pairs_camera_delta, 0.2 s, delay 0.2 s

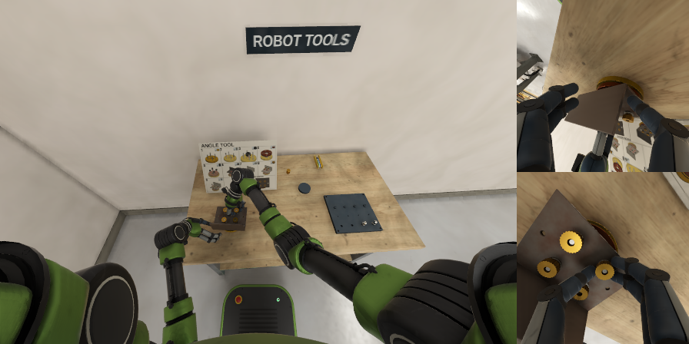R -113 200 885, 0 62 78, 65 -59 47, 19, tips 0 -18 146, 12 20 147, -12 17 147. L -209 272 804, 61 34 72, -58 -42 70, 69, tips 0 44 145, 12 -42 146, -12 -42 146. Base. Head 0 52. Camera 887, 0 -62 -78

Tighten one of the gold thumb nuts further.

R: position x=+0 y=+0 z=-1 rotation rx=-0.1 ry=+1.0 rz=+1.1 grip=-19 thumb thumb_x=+0 thumb_y=+24 thumb_z=-13 index index_x=+0 index_y=-21 index_z=-8 middle middle_x=+0 middle_y=-19 middle_z=-8 | L: position x=+0 y=+0 z=+0 grip=+1 thumb thumb_x=+0 thumb_y=-1 thumb_z=+0 index index_x=+0 index_y=+0 index_z=+0 middle middle_x=+0 middle_y=+0 middle_z=+0 | base forward=+0 left=+0 turn_left=+0.0 | head pan=-0.1 tilt=+0.0
